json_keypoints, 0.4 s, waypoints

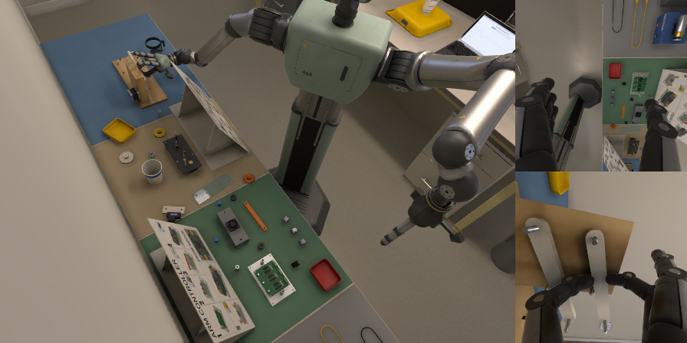R 92 -810 1005, 82 -57 5, 11 24 96, 14, tips 0 -18 129, 23 78 145, 0 13 130, -23 89 140. L 559 363 1327, 0 0 -100, 77 -63 0, 126, tips 0 76 145, 23 -74 147, 0 -74 147, -23 -74 147. Base. Camera 1077 73 2160, -52 -14 -84, -38 92 8
{"right": {"points": [-6.7, -741.3, 999.2, 89.8, -813.9, 988.5, 93.6, -805.7, 1021.4], "thumb": [0.0, -18.4, 128.6], "index": [23.0, 78.2, 145.2], "middle": [0.0, 13.4, 130.2], "ring": [-23.0, 88.6, 140.3]}, "left": {"points": [559.1, 363.1, 1447.2, 615.7, 316.6, 1327.3, 502.6, 409.1, 1327.0], "thumb": [0.0, 75.7, 144.9], "index": [23.0, -74.1, 146.5], "middle": [0.0, -74.1, 146.5], "ring": [-23.0, -74.1, 146.5]}, "base": [0.0, 0.0, 0.000]}

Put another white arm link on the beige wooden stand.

{"right": {"points": [-3.1, -743.4, 999.4, 94.1, -814.4, 995.3, 96.4, -809.5, 1015.0], "thumb": [0.0, -5.5, 121.1], "index": [23.0, 77.9, 145.3], "middle": [0.0, -7.5, 117.2], "ring": [-23.0, 89.4, 139.8]}, "left": {"points": [559.1, 363.0, 1447.4, 615.7, 316.4, 1327.6, 502.6, 408.9, 1327.2]}, "base": [0.3, 0.1, 0.000]}
